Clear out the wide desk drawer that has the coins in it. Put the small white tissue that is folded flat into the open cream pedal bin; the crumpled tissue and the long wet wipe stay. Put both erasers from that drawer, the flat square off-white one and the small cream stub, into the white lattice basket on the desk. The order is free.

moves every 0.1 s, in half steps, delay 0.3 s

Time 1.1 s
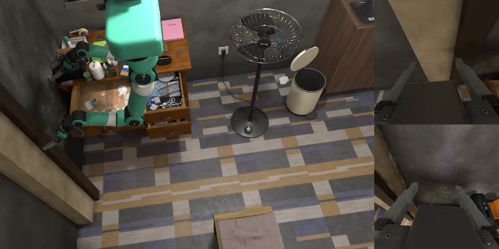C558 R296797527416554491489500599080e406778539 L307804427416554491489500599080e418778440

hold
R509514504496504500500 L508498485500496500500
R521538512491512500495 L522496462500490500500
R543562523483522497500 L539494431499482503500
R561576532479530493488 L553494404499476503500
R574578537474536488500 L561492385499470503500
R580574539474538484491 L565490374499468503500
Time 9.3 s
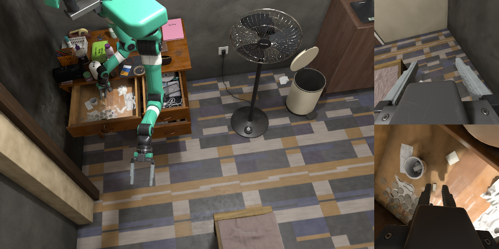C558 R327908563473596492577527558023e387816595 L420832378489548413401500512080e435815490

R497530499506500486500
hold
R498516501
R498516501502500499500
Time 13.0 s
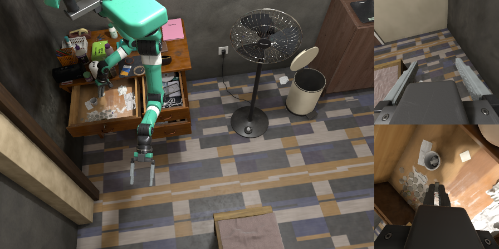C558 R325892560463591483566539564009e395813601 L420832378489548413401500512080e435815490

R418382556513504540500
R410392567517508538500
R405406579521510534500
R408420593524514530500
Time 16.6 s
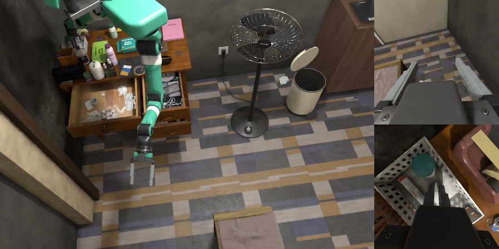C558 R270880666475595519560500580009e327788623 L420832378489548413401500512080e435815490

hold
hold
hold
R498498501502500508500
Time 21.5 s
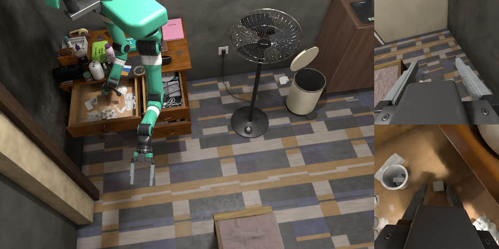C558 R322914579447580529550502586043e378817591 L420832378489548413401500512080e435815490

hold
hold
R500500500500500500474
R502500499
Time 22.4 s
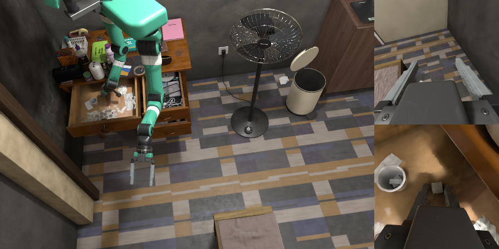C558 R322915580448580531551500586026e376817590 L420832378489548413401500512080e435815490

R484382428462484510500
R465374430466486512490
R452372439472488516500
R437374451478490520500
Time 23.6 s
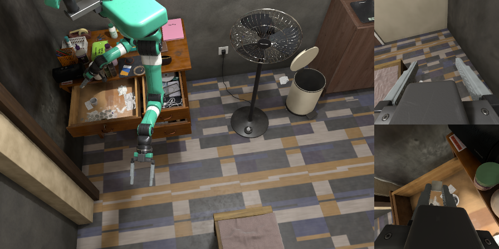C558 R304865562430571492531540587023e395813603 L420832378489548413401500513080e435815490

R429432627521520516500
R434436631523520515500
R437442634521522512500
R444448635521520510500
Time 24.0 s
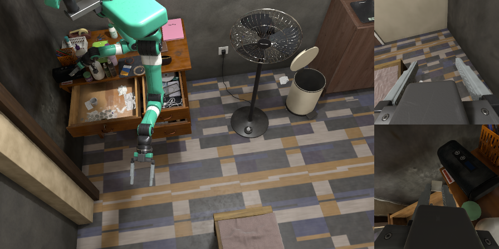C558 R291851577423563502532537587023e397814594 L420832378489548413401500513080e435815490

R450456637520520508500
R459466641521518505500
R465476645519518502500
R469490649517516498500
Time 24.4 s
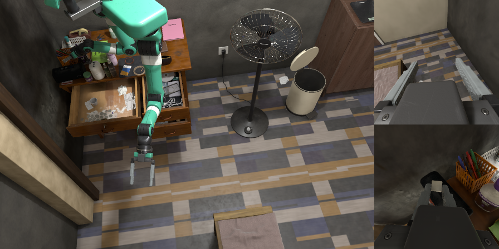C558 R281842598419556517539529587023e391816587 L420832378489548413401500513080e435815490

R474500649515516495500
R479516647513514491500
R486530643512512488500
R495550639506510481500
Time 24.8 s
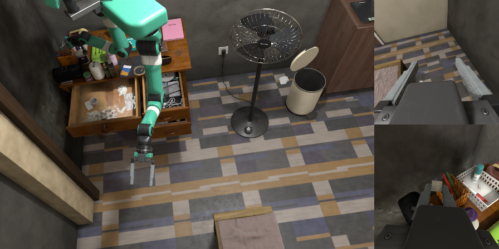C558 R275837620420552530546521586023e381817585 L420832378489548413401500513080e435815490

R506568633504508476500
R515590620501504470500
R525610604500500464500
R529628581497496459500
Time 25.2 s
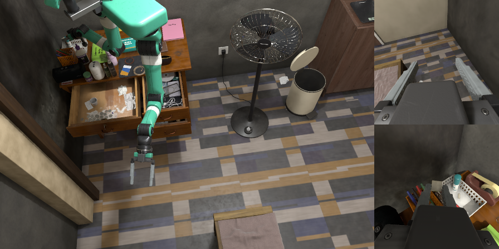C558 R272841643425555538552513584023e370817590 L420832378489548413401500513080e435815490

R529634562496492455500
R520626539495490458500
R509608522494490465500
R499582512496492473500
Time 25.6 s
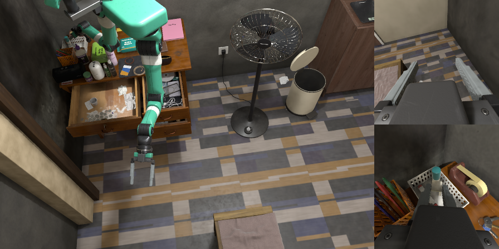C558 R275856661436566539554503584023e361815598 L420832378489548413401500513080e435815490

R494560505496494479500
R495536503
R496518502499498494515
R500506500499498498507
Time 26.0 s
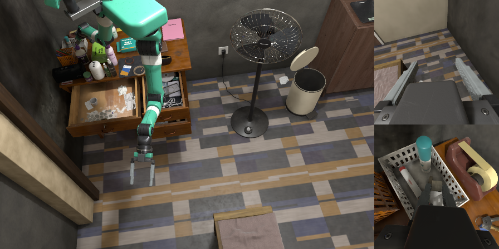C558 R277875667449579533549496587023e352812607 L420832378489548413401500513080e435815490

hold
hold
hold
hold
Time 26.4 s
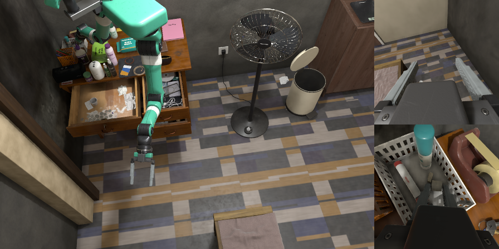C558 R276880667453582532548493588033e349809610 L420832378489548413401500512080e435815490

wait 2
R503478496503500505500
R504452491504500512500
R498414487509498522500
R487386482511496530500
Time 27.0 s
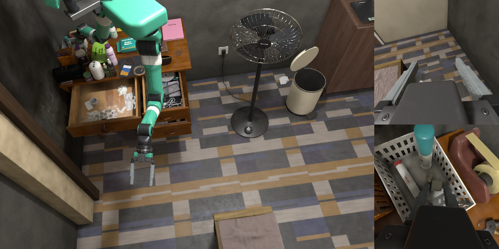C558 R276879667453582531547494588031e349809610 L420832378489548413401500512080e435815490

R468368471514492538500
R457364454514490538500
R455376431512486537500
R461394408510482533500
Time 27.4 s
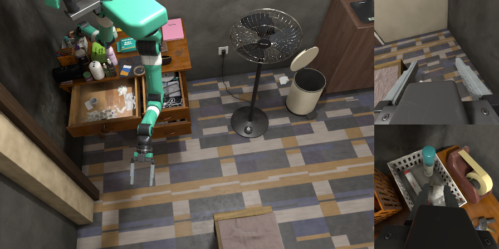C558 R275866665443575534547495588031e355813605 L420832378489548413401500512080e435815490

R475416383506478526500
R489436365505478520500
R506456354504476513500
R518474352502476508500
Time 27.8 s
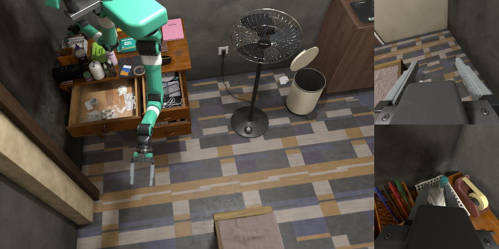C558 R269846654427560534541497591031e361816598 L420832378489548413401500512080e435815490

R532490354500474504500
R541502354497474499500
R548512353498472496500
R553518351496472493503
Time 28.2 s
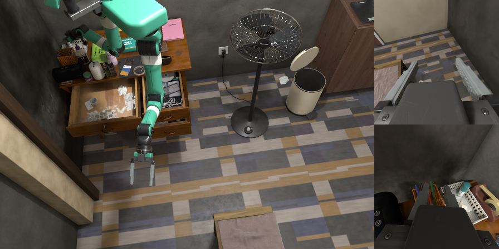C558 R269839631420554526530498596031e371817589 L420832378489548413401500512080e435815490

R552524353496472491500
R552528358495472489500
R553538360494470487496
R556550361495468485495
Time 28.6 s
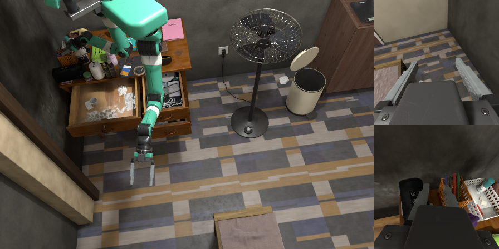C558 R277841608418556514516498599033e384817584 L420832378489548413401500512080e435815490

R560560365496468482500
R561572371496468479500
R556586383499470476500
R548604395503472474500
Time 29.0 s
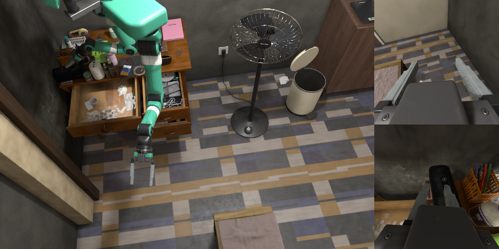C558 R285847586421562500500500600029e393815587 L420832378489548413401500512080e435815490

R540620411507474470500
R535634427511474468500
R529642445513476464500
R521646461516478461500
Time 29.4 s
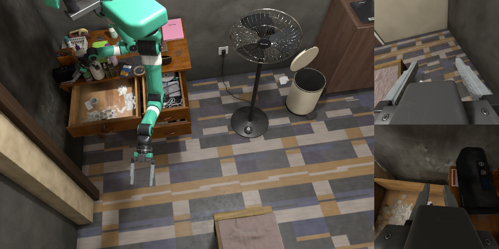C558 R293861567430571489485501599029e395815593 L420832378489548413401500512080e435815490

R514644475517480458500
R508640485518480455500
R506628495516480456500
R504612500516482456500
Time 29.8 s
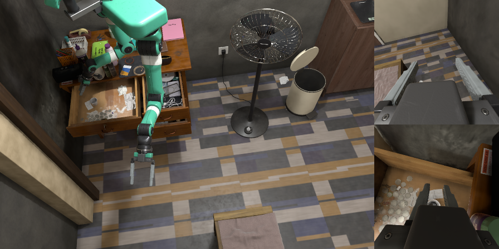C558 R297884558447584487472498596029e385817592 L420832378489548413401500512080e435815490

R504590503516484461500
R502570504513484464500
R502554504513486467500
R500542504510486471500
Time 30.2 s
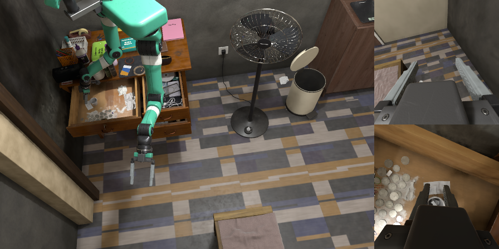C558 R298905557470595490461497592029e368817584 L420832378489548413401500512080e435815490

R502528504510488475500
R502512504507490479500
R504504503506494486500
hold
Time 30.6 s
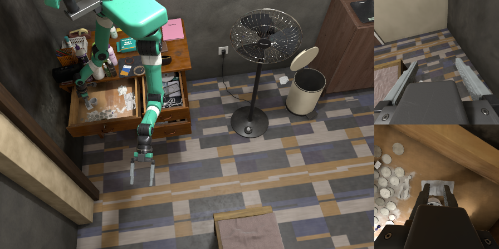C558 R298914557488599495453499588029e350813577 L420832378489548413401500513080e435815490

hold
R503500501
hold
hold
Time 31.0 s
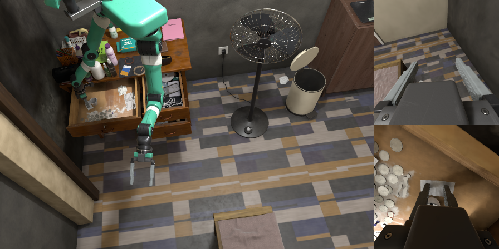C558 R298915558496600498450500587029e337806573 L420832378489548413401500512080e435815490

hold
R499506503496500506500
R499508503494498510500
R500512504494498510500
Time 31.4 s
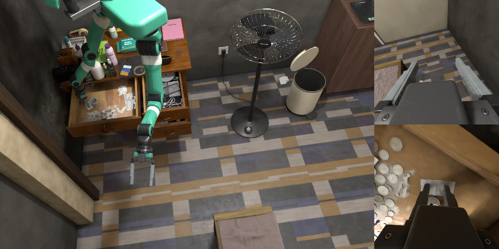C558 R298915558496600498450500587029e337806573 L420832378489548413401500512080e435815490

hold
R498506501497500504500
hold
hold
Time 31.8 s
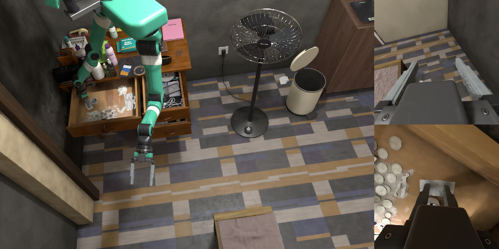C558 R299916558492600495449500586029e341809575 L420832378489548413401500512080e435815490

hold
hold
R500500500500500500490
R500500500500500500490
R500500500500500500490
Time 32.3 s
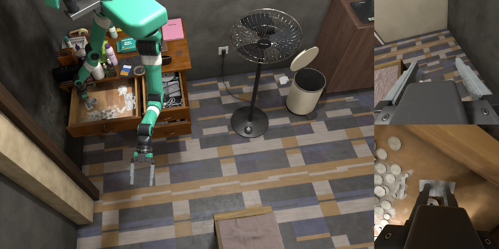C558 R298917558491599494449500586029e341809575 L420832378489548413401500512080e435815490

R500500500500500500491
R500500500500500500491
R500500500500500500491
R500500500500500500494
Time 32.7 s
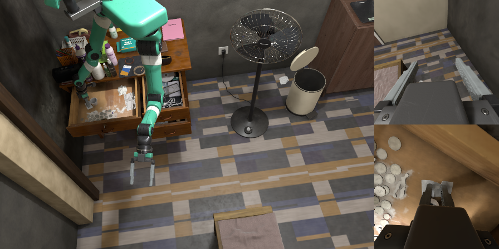C558 R298917558491599495449500586019e341809575 L420832378489548413401500512080e435815490

hold
hold
hold
hold
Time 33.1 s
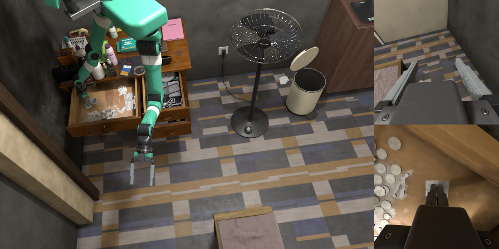C558 R298917558491599495449500586003e341809575 L420832378489548413401500512080e435815490

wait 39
R499498498500500504500
R496488496498502510500
R497468495495502518500
R500444496493504526500
R504426498488502530500
R505412493484500535500
R509400487480496537500
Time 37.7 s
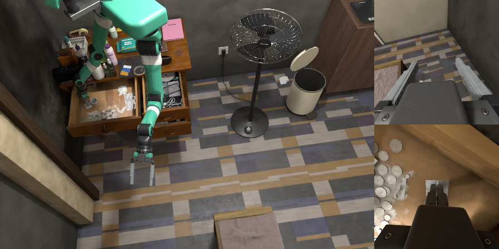C558 R298915558487599494450499587003e347812577 L420832378489548413401500512080e435815490

R522392480478492536500
R538388477477488534500
R554388473477484529500
R570392474478482524500
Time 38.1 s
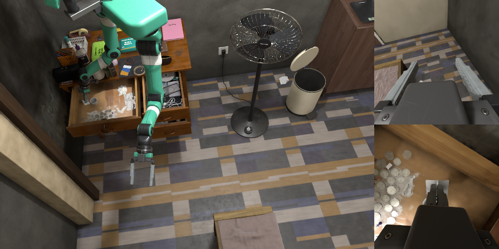C558 R298902557469594487451496587003e368817585 L420832378489548413401500512080e435815490

R586402475483480520500
R600412481490476516500
R607424487498470514500
R606436492504468512500
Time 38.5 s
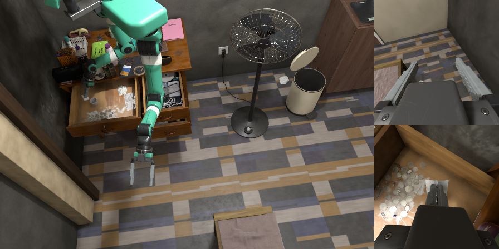C558 R306884553455585473445497584003e387816593 L420832378489548413401500512080e435815490

R588454497505470511500
R564470502506476508500
R535486503
R516494501
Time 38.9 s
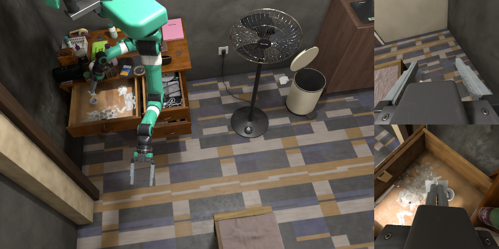C558 R322871551453581465434494575003e402810604 L420832378489548413401500512080e435815490

hold
hold
hold
hold
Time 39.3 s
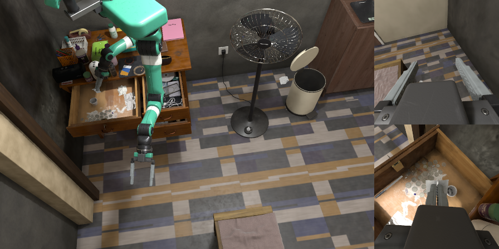C558 R330867551454580462427490568003e405807612 L420832378489548413401500512080e435815490

hold
hold
R501500497
hold
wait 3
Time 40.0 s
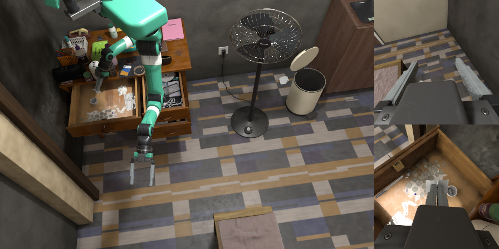C558 R331867551454580462427490567003e405806612 L420832378489548413401500512080e435815490

B499502498
B495507495
B490513490
R504502500 B485519486
B480525481
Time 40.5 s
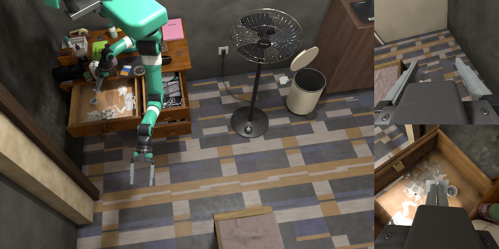C558 R331867551454580462427490568003e405807612 L420832378489548413401500513080e435815490

B475532476
B471538471
B468542468
B465547465
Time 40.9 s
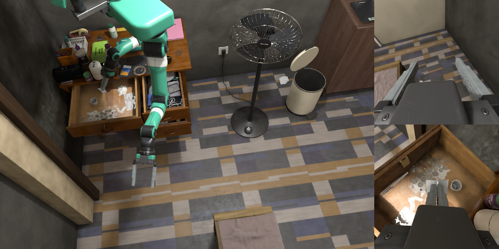C558 R341867552452580464430490571003e416806610 L422832375485548414401500517080e442815487

B461551461
B458555458
B457558456
B455560455
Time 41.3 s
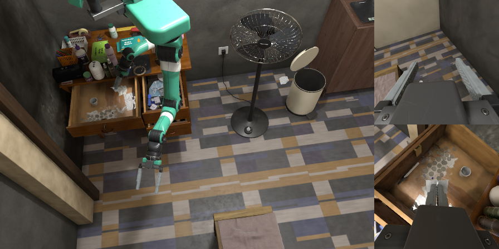C558 R363867552449580468437490577003e441806605 L428832369478548415403500526080e456815480

B454562454
B453562453
B454563452
B454563452
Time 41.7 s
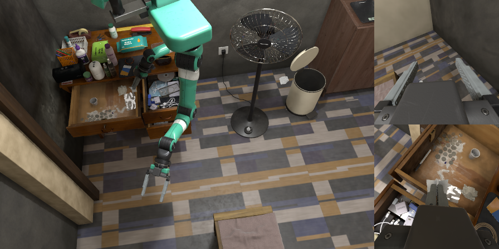C558 R392867550446580475446490584003e475806593 L434832360467548419407500537080e475815467

B454562454
B455559455
B457557457
B460554459
